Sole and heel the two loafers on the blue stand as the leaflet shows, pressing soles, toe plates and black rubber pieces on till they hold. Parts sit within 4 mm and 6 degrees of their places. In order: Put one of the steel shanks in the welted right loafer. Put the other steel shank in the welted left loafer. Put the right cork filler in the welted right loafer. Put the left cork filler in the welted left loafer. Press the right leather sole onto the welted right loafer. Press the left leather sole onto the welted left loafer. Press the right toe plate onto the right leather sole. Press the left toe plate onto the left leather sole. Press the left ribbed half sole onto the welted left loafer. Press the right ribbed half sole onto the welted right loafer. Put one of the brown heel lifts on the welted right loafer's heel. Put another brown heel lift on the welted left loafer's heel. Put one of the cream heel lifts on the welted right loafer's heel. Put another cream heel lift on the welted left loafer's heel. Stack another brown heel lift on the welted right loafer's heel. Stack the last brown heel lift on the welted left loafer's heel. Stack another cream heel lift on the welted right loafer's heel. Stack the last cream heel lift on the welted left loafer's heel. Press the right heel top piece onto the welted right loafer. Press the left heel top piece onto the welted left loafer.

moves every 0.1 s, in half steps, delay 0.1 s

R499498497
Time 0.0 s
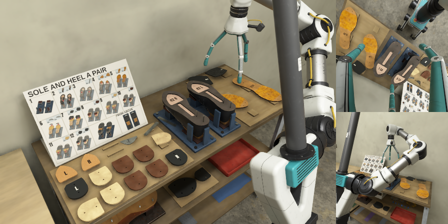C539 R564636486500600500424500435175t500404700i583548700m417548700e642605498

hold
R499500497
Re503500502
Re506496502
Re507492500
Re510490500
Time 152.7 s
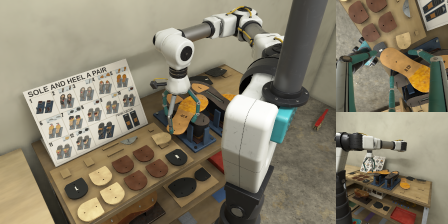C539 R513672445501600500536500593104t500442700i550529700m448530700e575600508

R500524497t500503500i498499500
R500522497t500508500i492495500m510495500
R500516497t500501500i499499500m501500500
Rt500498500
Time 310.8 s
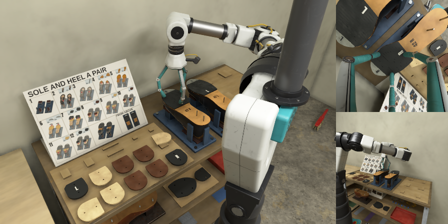C539 R512672489500600499444500417079t500453699i539523700m461523699e597617504

R502508496t500502500i498498500m502499500
R502508496t500506500i492495499m508495499
R500512497t500498501i502501501m498501501
R500512497t500498501
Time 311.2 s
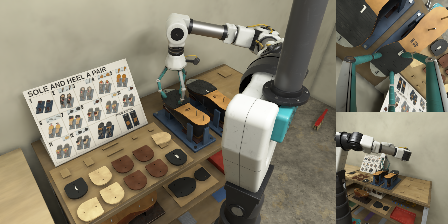C539 R512673489500600500444500417068t500458699i535520699m466519699e598617504

R500508497t500497501i503502501
R500504497m495503501
R500498497i504503501m495503501
Rt500497501m494504501
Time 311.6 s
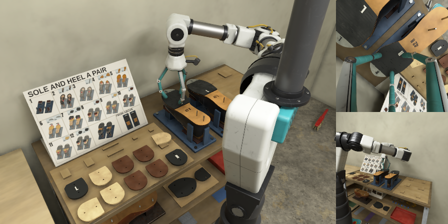C539 R512673489500600500444500417070t500458700i536520699m465520699e597617504

R500500497t500497500
hold
hold
Rt500501500m498501500
R498490491500498500500t500495500i508504500m491505500
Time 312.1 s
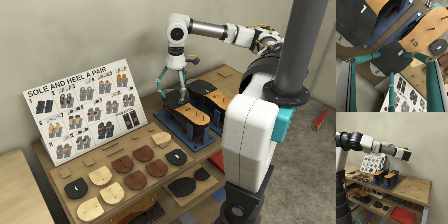C539 R512673489500600500444500417077t500455700i539523700m461523700e598617504

R492468481501494502500t500493500i509505500m490506500
R478456456501482502500i506504500m494503500
R461458424501462502500t500498500i500500499m501499500e438496508
R448478404502446499500i498499500e420490512
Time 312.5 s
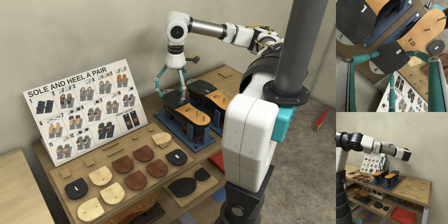C539 R510668485499600500449499414094t500448700i546527700m452527700e592618504

R444498396502434499500t500501500m503498500e415492508
R447514399500430500500i499499500e418492503
R450522404500428500500e422502498
R453526407500428500500
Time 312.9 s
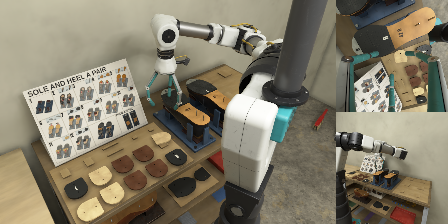C539 R500669468500600500485500401090t500449700i544526700m456525700e576617505

R451530409500428500500
R451534409500428500500
R450536404498428501500
R450540404498430501500
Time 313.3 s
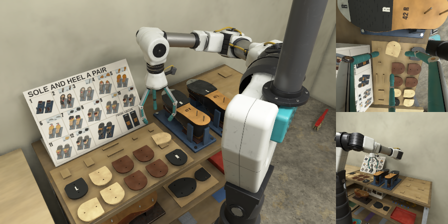C539 R491674453500600500529500404089t500449700i544525699m456525700e560621502

R450544404500436500500
R456548418501450502500
R468552436501470502500
R482544461498486501500
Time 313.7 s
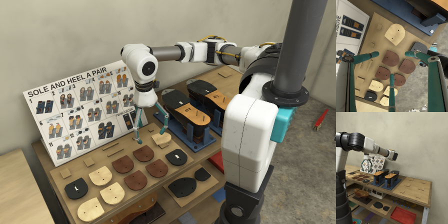C539 R483682438500600500561500420089t500449700i544525699m456525700e546627496

R492528481
hold
hold
hold
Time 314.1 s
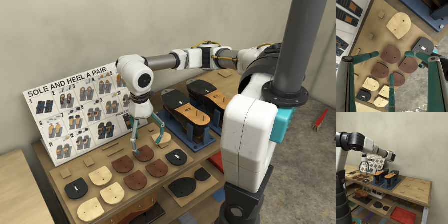C539 R481687434500600500564500423089t500449700i544525699m456525700e545629494

hold
R500520497
R500542497
R502558499
